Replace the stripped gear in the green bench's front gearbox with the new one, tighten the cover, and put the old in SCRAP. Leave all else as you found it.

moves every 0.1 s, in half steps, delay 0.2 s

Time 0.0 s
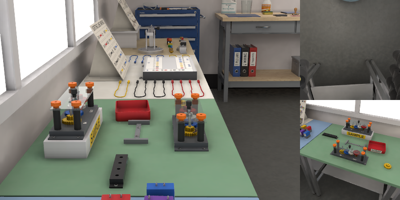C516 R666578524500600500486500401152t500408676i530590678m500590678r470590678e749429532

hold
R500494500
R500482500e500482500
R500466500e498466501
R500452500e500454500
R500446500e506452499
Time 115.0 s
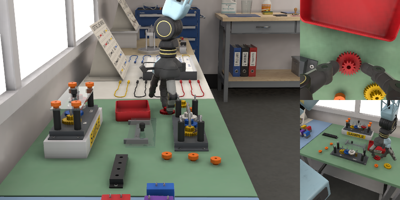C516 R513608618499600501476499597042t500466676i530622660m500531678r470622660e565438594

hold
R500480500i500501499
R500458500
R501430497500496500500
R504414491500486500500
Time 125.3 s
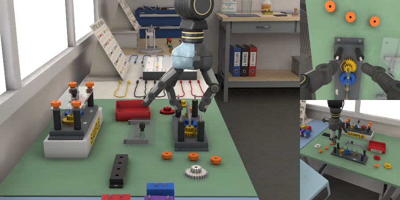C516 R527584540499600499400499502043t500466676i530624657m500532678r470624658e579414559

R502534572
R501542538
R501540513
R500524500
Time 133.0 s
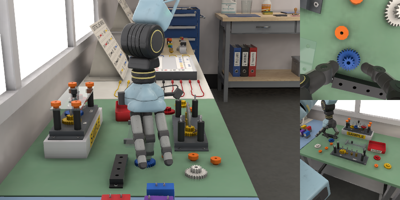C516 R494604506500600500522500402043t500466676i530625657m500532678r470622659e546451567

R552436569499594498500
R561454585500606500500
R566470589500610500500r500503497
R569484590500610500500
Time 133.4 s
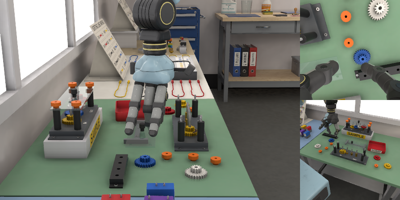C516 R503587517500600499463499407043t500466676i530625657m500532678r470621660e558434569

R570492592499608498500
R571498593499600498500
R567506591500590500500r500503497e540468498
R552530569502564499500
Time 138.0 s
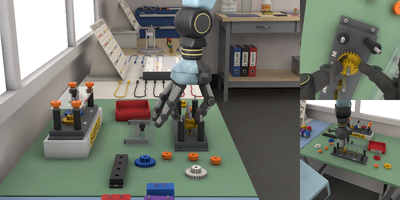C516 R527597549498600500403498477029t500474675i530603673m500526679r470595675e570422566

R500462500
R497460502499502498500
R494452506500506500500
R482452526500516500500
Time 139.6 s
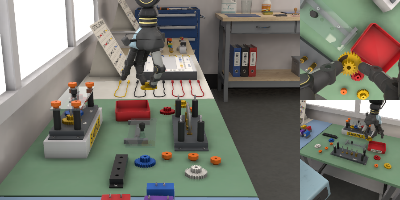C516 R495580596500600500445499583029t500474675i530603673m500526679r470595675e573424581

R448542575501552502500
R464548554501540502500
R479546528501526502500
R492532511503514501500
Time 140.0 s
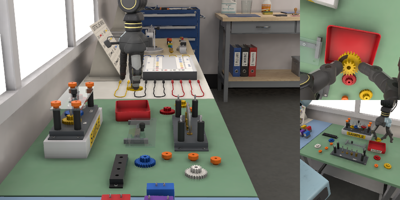C516 R483586613500600501485499599029t500474675i530603673m500526679r470595675e563435584

hold
R499502498501500502500
hold
hold
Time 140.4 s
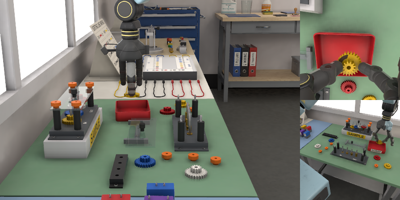C516 R481592615500600501495499600029t500474675i530603673m500526679r470595675e558441585

R503518498
R506534494500498500500
R505544497
R502540499
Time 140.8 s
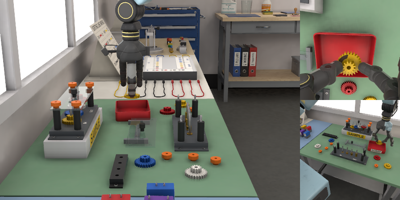C516 R482594615500600501494499600029t500474675i530603673m500526679r470595675e558441585

R500536500
R500536500
R500534500
R500530500
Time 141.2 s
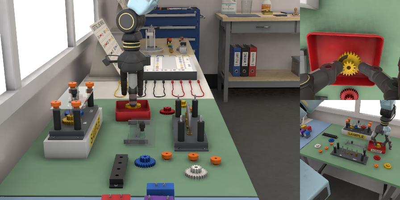C516 R482602615500600501494499600029t500474675i530603673m500526679r470595675e555446586

R500518500e495512507
R500506500e501502506
R503500501501500502500e502498503
R502500499
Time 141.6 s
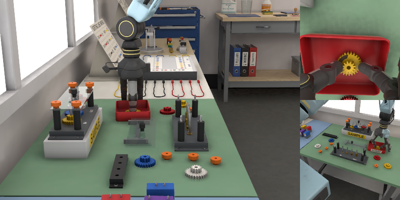C516 R482607615500600501493499600029t500474675i530603673m500526678r470595675e552450587

hold
Rt500505499i500504498m500489497r500499501
Rt500502500i500501499m500496499r500500501
Rt500499500i500499500m500501500r500500499
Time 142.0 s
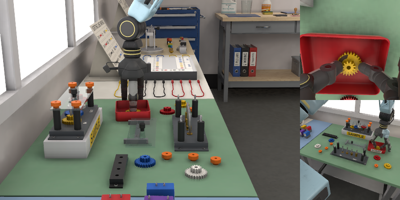C516 R482607615499600502493498600029t500474675i530603673m500526678r470595675e553450588

Ri500499501r500500499
Rt500499500i500496502m500501500
Rt500499500m500501500r500501500
Rt500497500i500501500m500503500r500504499
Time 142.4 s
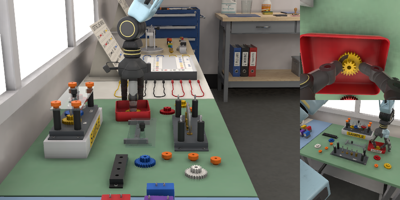C516 R482607615499600502493498600031t500473676i530603673m500527679r470595675e553450588

Ri500507496r500509496
Rt500497500i500516489m500501499r500515492
Ri500512492r500516490
Rt500498500i500512491r500515490
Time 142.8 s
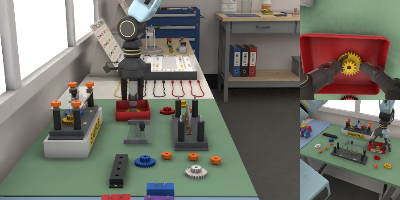C516 R482607615499600502494498600036t500471676i530605672m500530679r470601673e553450588

Ri500511491r500512492
Ri500506495r500508494
Ri500508493r500506495
Ri500505496
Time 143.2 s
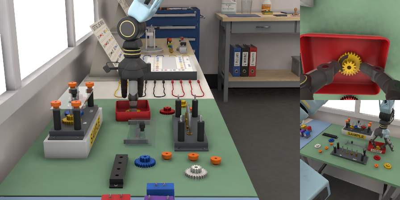C516 R482607615499600502494498600038t500469676i530618663m500529678r470620661e553450588

R500496500t500498500i500504497m500502500r500503497
R500478500
R503458501500502500500
R517440509500516500500r500503497
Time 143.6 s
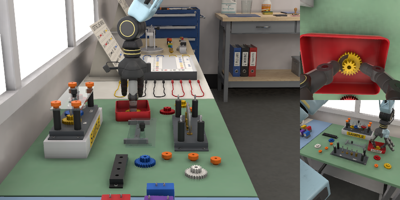C516 R482607615499600502494498600039t500468676i530624658m500530678r470619662e553450588

R539436521499536498500r500503497
R569452537499564498500r500503497
R589476549500586500500r500504497
R599494554500602500500
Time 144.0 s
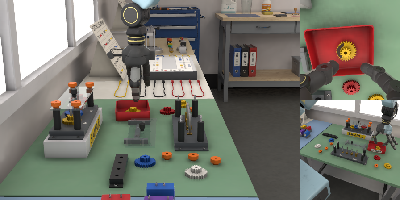C516 R487595618500600502511499599041t500467676i530624658m500531678r470617664e558442585

R600500556499608498500
R602502555499610498500r500505496e516482500
R599506554499606498500r500505496
R593516551499594498500r500504496
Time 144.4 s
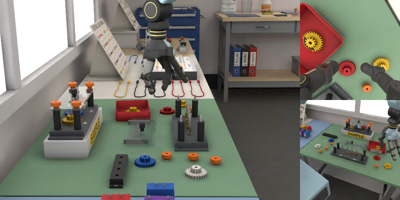C516 R505593627500600501569499573041t500466676i530624658m500531678r470620662e563434583

R582526544501578497500
R555534529502554499500r500503497
R529534516502532499500r500503497
R510522506500514500500
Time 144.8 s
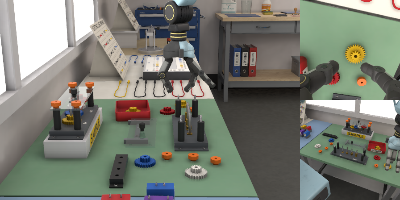C516 R526597638501600500600499507041t500467676i530624658m500531678r470621660e565433585

hold
hold
Rr500503497
R500502500
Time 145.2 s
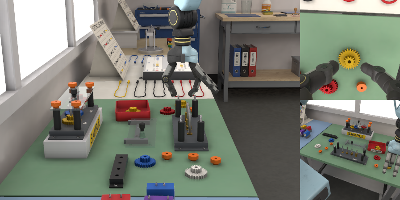C516 R528601639501600500600499497042t500467676i530624658m500531678r470621661e564435587

R501512497501498497500
R502522495499496498500r500503497
R500528496500496500500
R502526499r500503497
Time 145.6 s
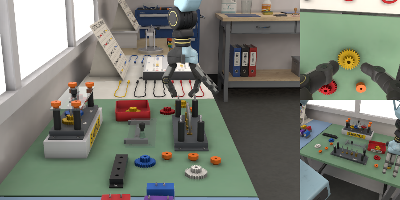C516 R528602639502600500600498498042t500467676i530624658m500531678r470620661e563436587

R502522499r500503497
R500516500r500506494
R499508503
hold
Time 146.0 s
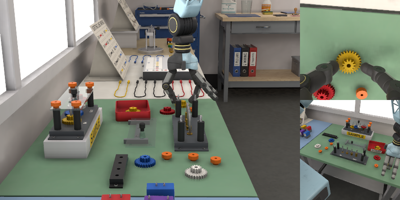C516 R528608638502600500600498499042t500466676i530624658m500531678r470617663e561439589

R500500500
hold
Rt500502500m500499500
Rt500505500m500496500
hold
Rt500505500m500496500
Rt500505500m500500501
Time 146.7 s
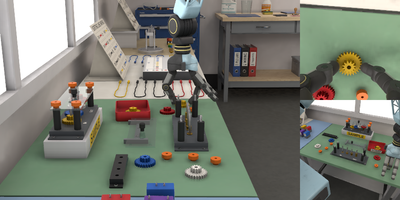C516 R528609639502600500600498499039t500468676i530624658m500530678r470619662e561440590

Rt500505500
Rt500505500m500501500
Rt500505500
Rt500501500m500496499
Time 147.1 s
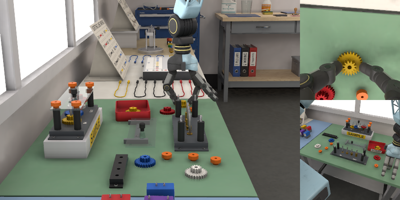C516 R528609639502600500600498499032t500474676i530624658m500529679r470619662e561440590

Rt500503499i500499500m500490498r500504496
Rt500506498i500495504m500485496r500500499
Rt500508497i500492507m500484495r500496503
Ri500493506m500484495r500495504
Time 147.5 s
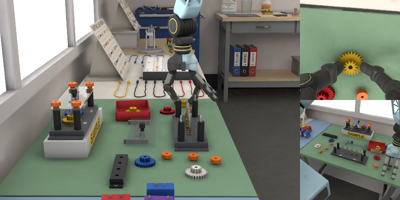C516 R528608639501600500600499499031t500476676i530624658m500530679r470619662e561440590

Ri500494504r500496503
Ri500495504r500497502
Ri500497502
hold
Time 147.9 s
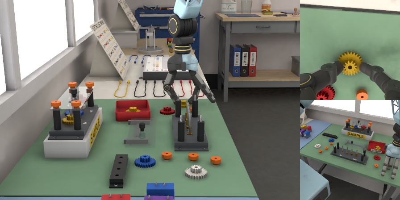C516 R528608639502600500600498499031t500475676i530611668m500529679r470611668e561440590

R500498500r500497502
R500484500500494500500i500499501
R501464497500484500500
R501438486500464500500
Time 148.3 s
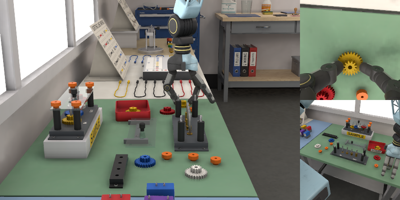C516 R528608639502600500600498499031t500475676i530608670m500529679r470608670e561440589

R501422469500440500500
R498418444500416500500e559428474
R497426421500400500500e562432475
R498444407499392498500e557442475
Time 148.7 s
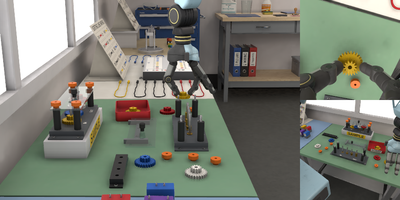C516 R528600637501600500598499518031t500475676i530606671m500529679r470606671e567431586

R498462402499388498500
R500476402499388498500
R500482402497388499500
R500488402497388499500
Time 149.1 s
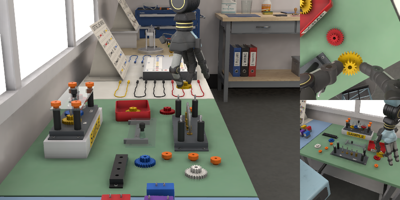C516 R528585618501600502553498585031t500475676i530606672m500529679r470606671e579419581

R498492402498390501500
R497496401498390501500
R501498399497388499500e511492503
R500500394499388498500e506496503
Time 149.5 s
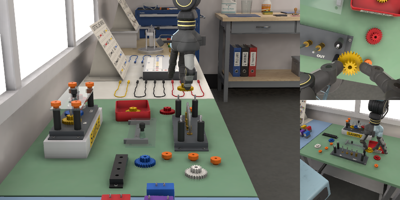C516 R528582600500600502484498599031t500475676i530606672m500529679r470606671e584414578

R499500391497392499500
R499500391497404499500
R498500402498420501500
R498500423498444501500
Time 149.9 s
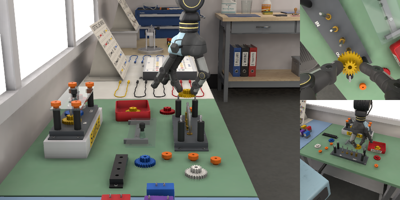C516 R528582579499600501417499556031t500475676i530606672m500529679r470606671e586412577

R500500447497464499500
R501500474499484498500
R501500493
hold
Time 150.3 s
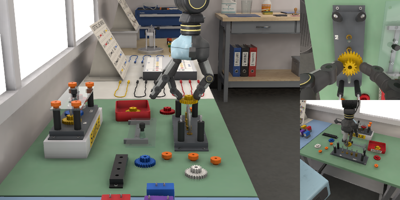C516 R527582560499600500400499507031t500475676i530606672m500529679r470606671e584413574

hold
R501502481
R500506463498500501500
R501518456
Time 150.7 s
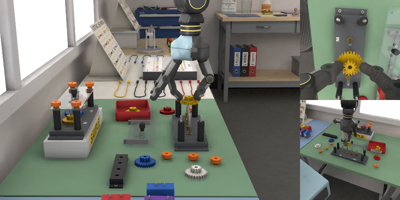C516 R527582558499600500400499503031t500475676i530606672m500529679r470606671e584413574

R499528466
R500530479
R500528491
R502526499
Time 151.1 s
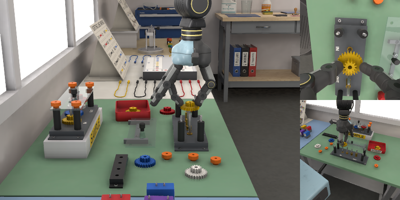C516 R527585551499600499400499503031t500475676i530606672m500529679r470606671e580414569

R500526500
R500526500
R500526500
R500526500
